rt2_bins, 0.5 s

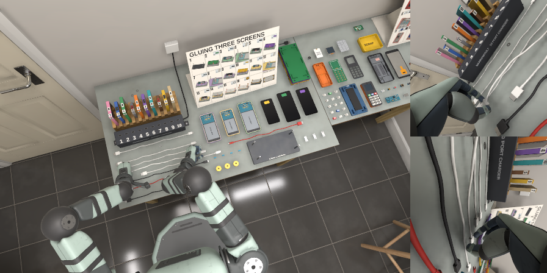R 504 -177 15, 0 -67 -74, 100 0 0, 8, tips 12 25 105, 13 54 106, 5 37 62, -8 34 56. L 502 149 47, 0 9 -100, -100 0 0, 5, tips 14 -27 104, 14 -50 105, 5 -38 53, -8 -36 47. Base. Camera 259 -101 1253, 25 -9 -96, -28 -96 2

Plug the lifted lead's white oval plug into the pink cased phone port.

0 129 128 127 128 128 128 229 128 128 128 128 128 128 128 128 128 128 128 128 128 128 128 128 128 128 255 128 128 128 128 128 128 128 128 128 128 128 128 128 128 128
